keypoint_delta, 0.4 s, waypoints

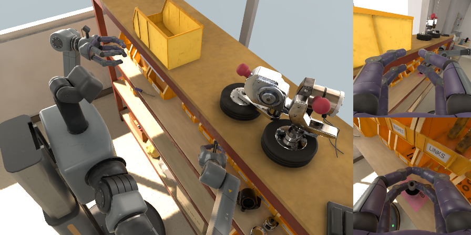R 165 1030 691, 15 59 79, 98 0 -19, 0, tips 22 -6 174, 22 7 174, -22 16 175, -22 -18 175. L -233 675 938, 96 7 -25, -25 -3 -97, 28, tips 22 23 176, 22 -23 176, -22 -23 176, -22 23 176. Camera 1143, 0 76 66, 100 0 0

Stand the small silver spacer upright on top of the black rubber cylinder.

R501508499500498501500498501t500525484i500462474m500460477r500541477 L500500500499500496501500504t500500500i500500500m500500500r500500500
